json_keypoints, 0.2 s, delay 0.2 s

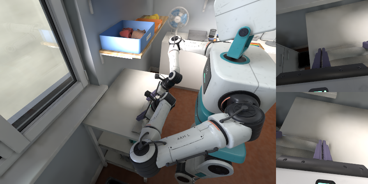R 429 -87 878, 59 2 -81, 3 -100 0, 4. L 437 97 879, 58 -4 -81, -6 -100 0, 4. Base. Camera 254 578 1545, 27 -70 -66, -94 -34 -2
{"right": {"points": [358.8, -89.1, 975.2, 429.0, -74.8, 878.2, 429.7, -98.8, 878.1]}, "left": {"points": [366.6, 101.7, 976.6, 436.1, 85.4, 879.4, 437.4, 109.3, 879.2]}, "base": [0.0, 0.0, 0.000]}

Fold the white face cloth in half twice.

{"right": {"points": [334.1, -92.2, 941.8, 406.5, -80.0, 846.4, 407.1, -100.0, 846.3]}, "left": {"points": [343.5, 101.1, 942.2, 415.6, 87.1, 846.7, 416.7, 107.0, 846.8]}}
